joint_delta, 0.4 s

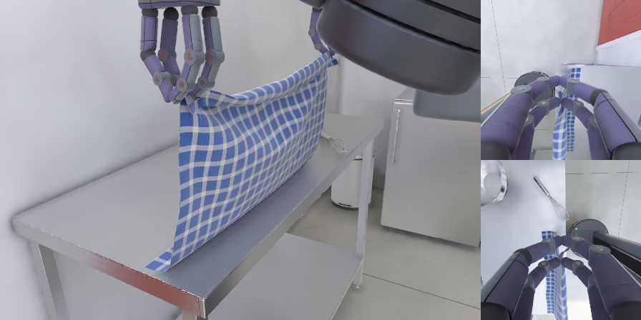R joints 84 70 -61 126 -81 115 56, 398 -229 351, 0 -11 -99, -100 0 0, 0, tips 22 -4 177, 22 8 178, -22 9 175, -22 -10 176. L joints 105 98 -82 121 -86 113 22, 400 418 351, 0 10 -99, 100 0 0, 0, tips 22 4 176, 22 -8 177, -22 -9 176, -22 10 175. Torso joints 755. Camera 16 858 453, 51 -78 -35, -85 -53 -4

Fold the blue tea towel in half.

R598502428488537498500500t500531480i500455469m500459473r500542473 L456488571487518525503500t500469481i500545469m500543472r500459474 T501
